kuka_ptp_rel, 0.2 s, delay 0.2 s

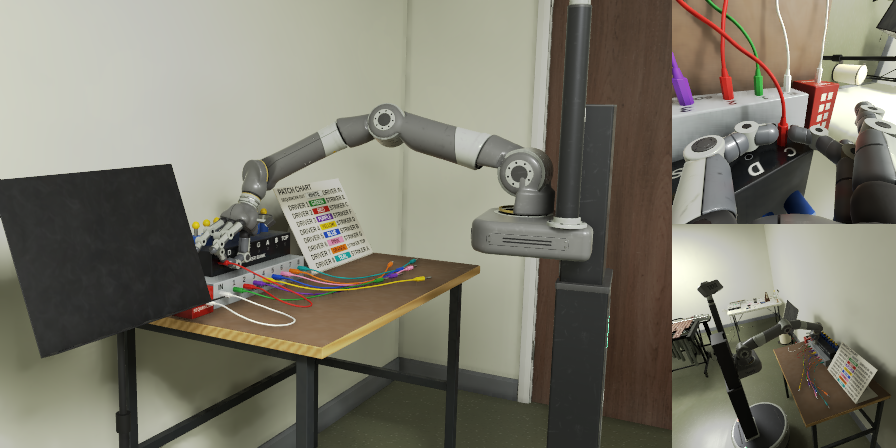R joints 6 68 21 52 1 66 -109, 820 193 108, 9 57 -81, 12 80 58, 11, tips 0 -19 157, 30 100 175, 0 15 160, -30 94 176. Torso joints 787. Base. Camera -204 1986 545, 36 -92 -16, -93 -37 1

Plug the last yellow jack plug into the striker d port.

PTP_REL {A1 3.44, A2 -5.72, A3 1.33, A4 9.72, A5 2.91, A6 -4.95, A7 0.73}
GRIP(24.4)
SET_thumb({thumb_x 0.0, thumb_y 1.4, thumb_z 0.0})
SET_index({index_x 0.0, index_y 2.6, index_z -2.0})
SET_ring({ring_x 0.0, ring_y 7.3, ring_z -5.9})
SET_base({forward -0.3, left 0.0, turn_left 0.04})
